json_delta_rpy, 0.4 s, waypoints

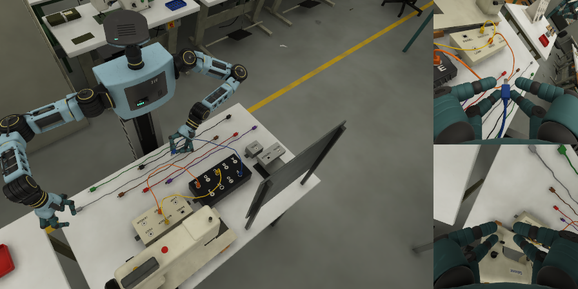R 390 -521 297, 21 15 -97, -57 82 0, 20, tips 19 -19 109, 19 18 108, -19 21 131, -19 -21 131. L 341 -17 224, 19 -80 -57, -63 -54 55, 24, tips 19 20 109, 19 -20 109, -19 -13 131, -19 13 130. Base. Camera 959 -329 1306, -41 38 -83, 61 79 6

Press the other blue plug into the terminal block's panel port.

{"right": {"position": {"x": -0.1, "y": 0.1, "z": 0.1}, "rotation": {"roll": -0.1, "pitch": 0.0, "yaw": 0.0}, "grip": 0.19, "thumb": {"thumb_x": 0.0, "thumb_y": -0.1, "thumb_z": 0.1}, "index": {"index_x": 0.0, "index_y": 0.0, "index_z": 0.8}, "middle": {"middle_x": 0.0, "middle_y": -0.1, "middle_z": 0.1}, "ring": {"ring_x": 0.0, "ring_y": 0.0, "ring_z": -0.1}}, "left": {"position": {"x": 29.6, "y": -9.6, "z": 7.5}, "rotation": {"roll": 2.0, "pitch": 13.2, "yaw": 13.5}, "thumb": {"thumb_x": 0.0, "thumb_y": 0.1, "thumb_z": 0.1}, "index": {"index_x": 0.0, "index_y": 0.2, "index_z": 0.0}, "middle": {"middle_x": 0.0, "middle_y": 15.6, "middle_z": -6.4}, "ring": {"ring_x": 0.0, "ring_y": -15.4, "ring_z": -6.4}}, "base": {"forward": -0.1, "left": 0.1, "turn_left": 0.0}}
